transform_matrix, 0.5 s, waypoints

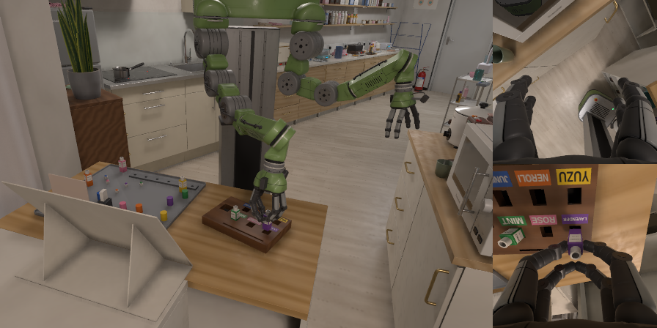R 669 -90 95, 13 -13 -98, 71 71 0, 16, tips 18 -15 146, 18 17 146, -18 6 144, -18 -5 144. L 391 510 253, 15 14 -98, 46 -89 -6, 126, tips 18 74 147, 18 -74 147, -18 -74 147, -18 74 147. Base. Camera 1476 -318 672, -88 18 -43, 18 98 4
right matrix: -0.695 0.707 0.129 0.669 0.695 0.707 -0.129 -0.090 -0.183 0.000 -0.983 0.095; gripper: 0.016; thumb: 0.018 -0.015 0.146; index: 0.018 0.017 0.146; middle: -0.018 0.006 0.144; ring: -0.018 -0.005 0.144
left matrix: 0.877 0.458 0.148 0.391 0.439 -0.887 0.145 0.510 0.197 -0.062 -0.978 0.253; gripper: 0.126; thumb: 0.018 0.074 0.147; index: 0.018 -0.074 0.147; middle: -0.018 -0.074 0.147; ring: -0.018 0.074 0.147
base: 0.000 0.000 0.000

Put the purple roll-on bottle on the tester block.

right matrix: -0.701 0.701 0.129 0.668 0.689 0.713 -0.129 -0.091 -0.182 -0.002 -0.983 0.092; gripper: 0.001; thumb: 0.018 0.001 0.140; index: 0.018 -0.005 0.137; middle: -0.018 -0.010 0.136; ring: -0.018 0.010 0.135
